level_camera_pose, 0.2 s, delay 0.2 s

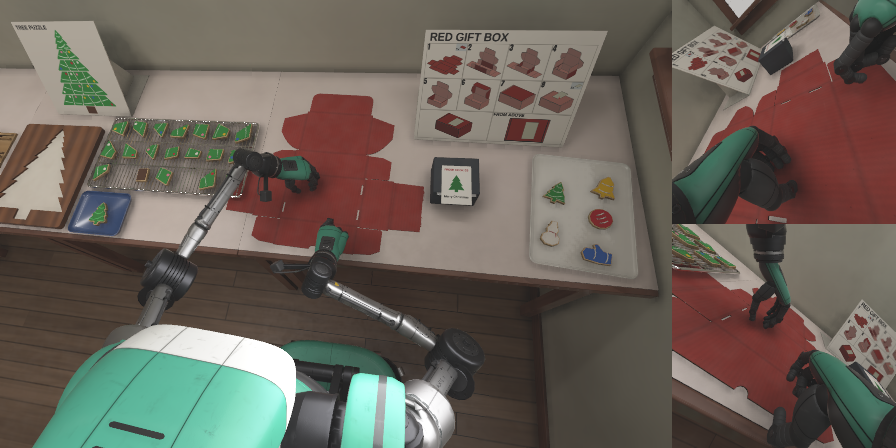R -130 940 329, 3 98 21, 16 -21 96, 24, tips 17 20 106, 16 75 108, 6 44 74, -10 40 67, -21 39 60. L -210 946 506, 0 100 0, -96 0 -27, 24, tips 15 -27 124, 21 -66 125, 4 -67 125, -12 -67 122, -28 -69 109. Base. Camera 1764, -11 92 38, 99 12 0
R468735332503598521516479596024t500500500i500500500m500500500r500500500l500500500 L448737377500600500404500473024t500500500i500500500m500500500r500500500l500500500 B500500500

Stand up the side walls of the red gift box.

R467739333502599512516488598025i500499500r500501500l501499500 L447738377500600500404500474024t501500501
